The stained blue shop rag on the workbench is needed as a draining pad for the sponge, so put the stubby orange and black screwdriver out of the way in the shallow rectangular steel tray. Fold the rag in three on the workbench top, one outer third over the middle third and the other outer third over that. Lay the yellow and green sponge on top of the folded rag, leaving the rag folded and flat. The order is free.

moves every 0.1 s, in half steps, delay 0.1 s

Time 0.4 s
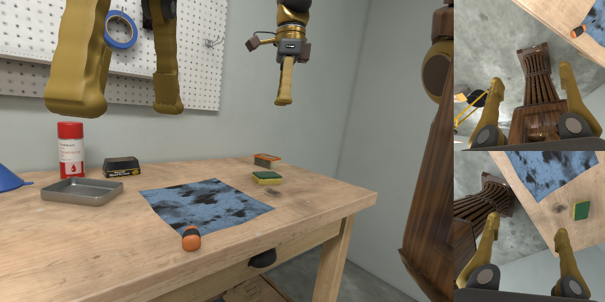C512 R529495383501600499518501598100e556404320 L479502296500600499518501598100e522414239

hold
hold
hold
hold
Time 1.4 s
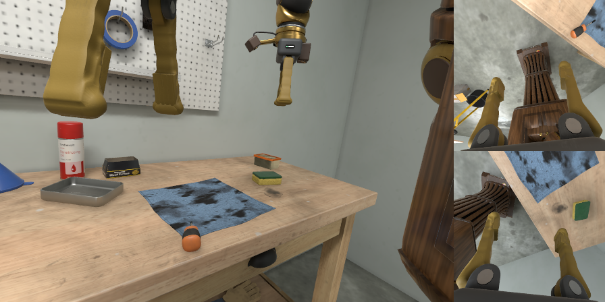C512 R529496383502600499519501598100e550408317 L479502296500600499518501598100e522414239

R513522494500512483500e465516522
R517526493501514479500e464518525
R520532490500518475500e460520529
R522536491502520471500e458522534
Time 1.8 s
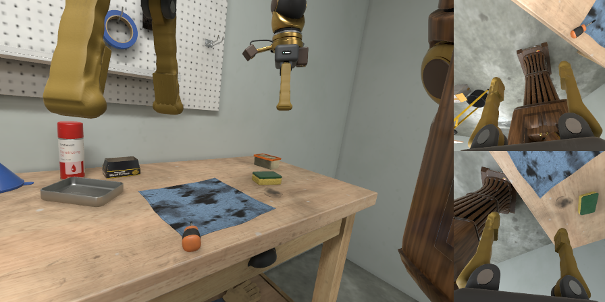C512 R531500381512599498526499597100e548408319 L479502296500600499518500598100e522414239

R522540491505522468500e455524537
R522542491509522467500e455524539
R522542491512524466500e454526541
R520542492518522466500e453530543
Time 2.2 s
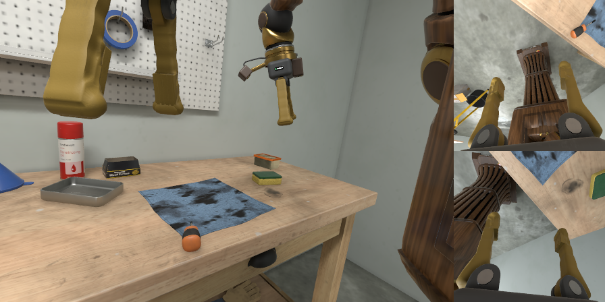C512 R533506380528596497536492593100e545409323 L479502296500600499518501598100e523414239

R515544493522522467500e453532545
R510546495528520469500e453534545
R504548495530520474500e451536549
R497550497534518480500e451540549
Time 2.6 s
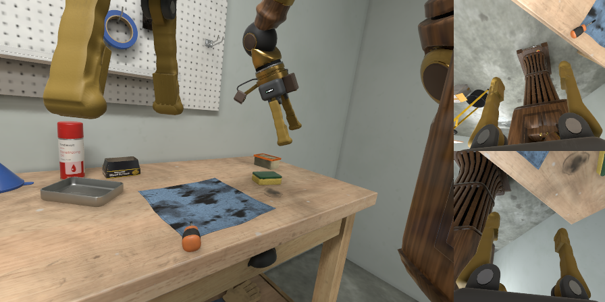C512 R536515379549587505545470584100e540412330 L479502296500600499518500598100e523414239

R489550496537516485500e453540549
R479552495538512494500e455542550
R470554489540512501500e457542551
R460556486539510509500e459544549
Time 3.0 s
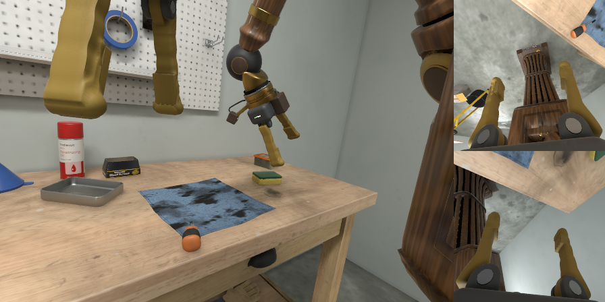C512 R534522378557581516548452574100e537415335 L479502296500600499518500598100e523414239

R453556482536512517500e462546548
R445556475534512525500e464546549
R439554468529514531500e466546548
R433552462525514538500e466546548
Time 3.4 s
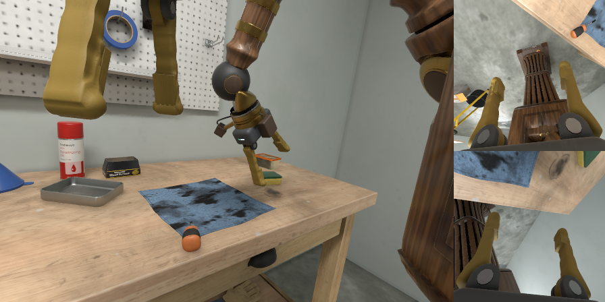C512 R526532375552580531556441559100e533420342 L479502296500600499518501598100e523414239

R430550457519516543500e469546546
R426544451514518545500e472546545
R428540445509520546500e474548544
R427534443505522546500e477546541
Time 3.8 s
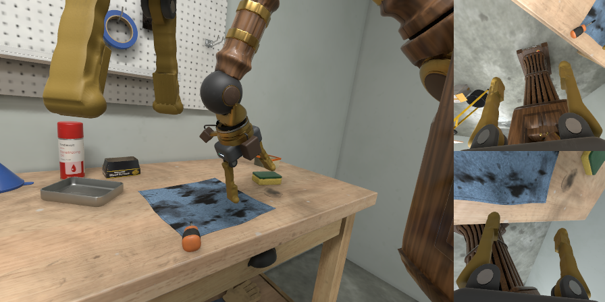C512 R512542367534586537575451544100e529425350 L479502296500600499518500598100e522414239

R429528441501524545500e478546539
R434520441497524544500e479544537
R439514443494524540500e481542536
R444510447493522538500e482540532
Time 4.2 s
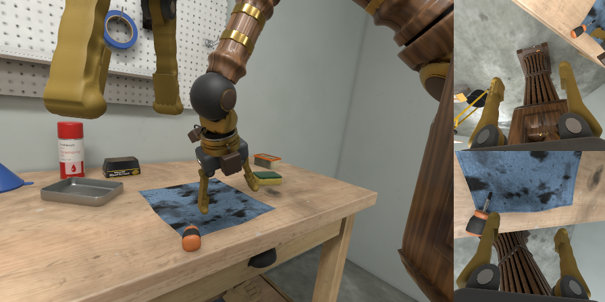C512 R500547357516592535590472533100e528429355 L479502296500600500518500598100e523414239

R449506451491522533500e484540528
R456502457489518530500e485538524
R464500464491516525500e484536522
R472500471493514519500e483534517
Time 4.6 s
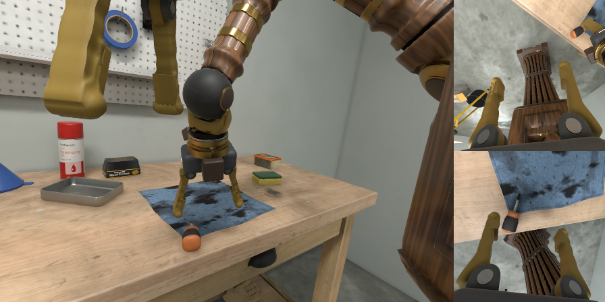C512 R491548350504595529597489523100e527431358 L479502296500600499518501598100e523414239

R481498476495510515500e485532514
R490498486
R498498493498502506500
hold
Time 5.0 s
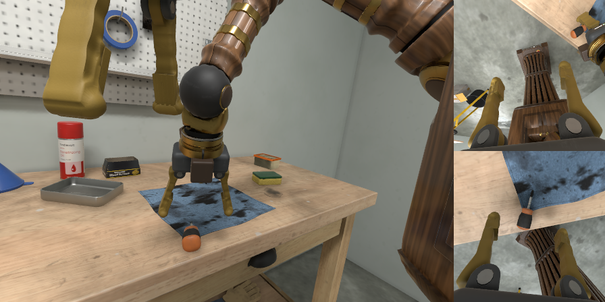C512 R487548346497596526599499517100e527433359 L479502296500600499518501598100e523414239

hold
hold
hold
hold
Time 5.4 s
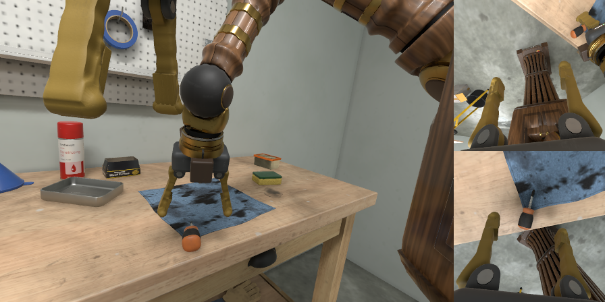C512 R487548346496597526599500517100e527433360 L479502296500600499518501598100e523414239

R505498498
hold
R505498498
R505498498
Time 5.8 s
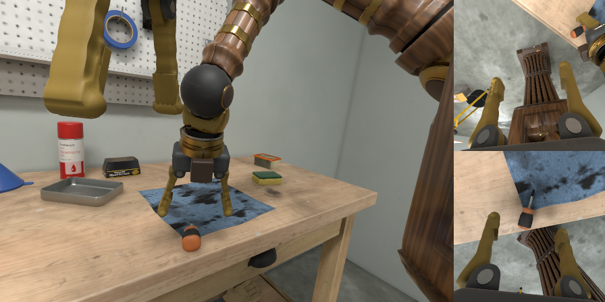C512 R487548345496597526599500517100e527432359 L479502296500600499518501598100e523414239

hold
hold
hold
R499534497500500500460
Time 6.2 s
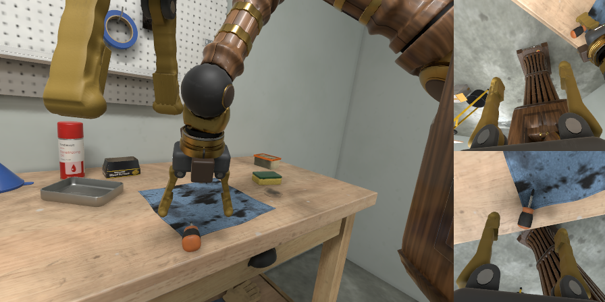C512 R487548345496597526599500517100e527432359 L479502296500600499518501598100e523414239

R495566496500500500460
R497578497500500500460e447580488
R499564496499500502460
R505542498499500502479
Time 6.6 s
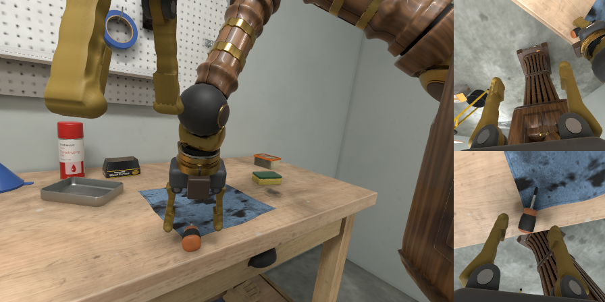C512 R486558345496597526599499516053e522440357 L478502296500600499518500598100e523414239

R505528498
R504514499
L503498499
hold
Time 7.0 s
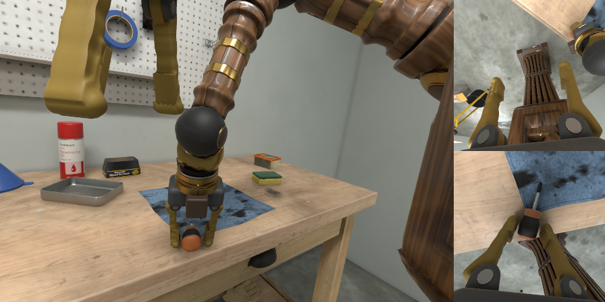C512 R486562345496597525599500516042e520442356 L479502296500600499518501598100e523414239

R504498499500500500484
hold
hold
hold
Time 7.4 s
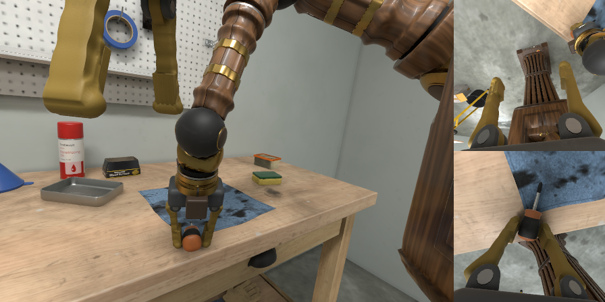C512 R486563345496597525599500516034e520442356 L479502296500600499518501598100e522414239

hold
R505498498501500503490
hold
hold
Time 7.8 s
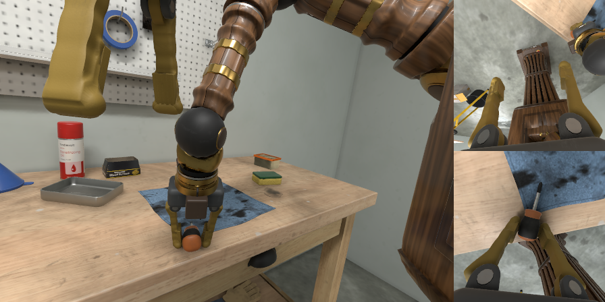C512 R486563345496597525599500516034e520442356 L479502296500600499518501598100e522414239

R503500499500500500500
hold
hold
hold
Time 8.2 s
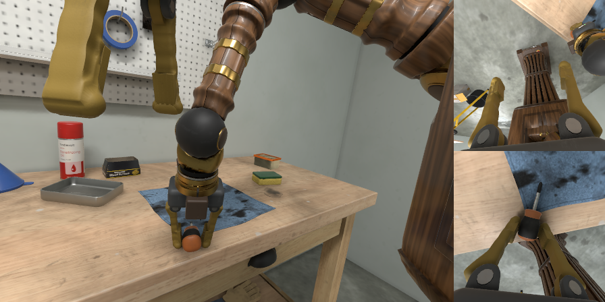C512 R486563345496597525599500516034e520442355 L479502296500600499518501598100e522414239

R494464506501492503500
R480430514505484504500e519482526
R458418530508474507500
R439432540510468508500
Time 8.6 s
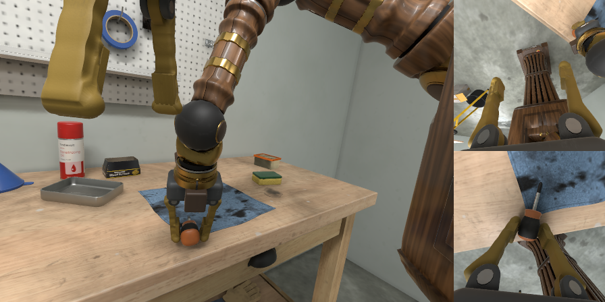C512 R483556346493596526598501522034e524437358 L478502296500600499518501598100e522414239

R423458551512462508500
R414476557511460510500e490538524
R411490560511458510500e483552526
R409496561513458511500e478560526
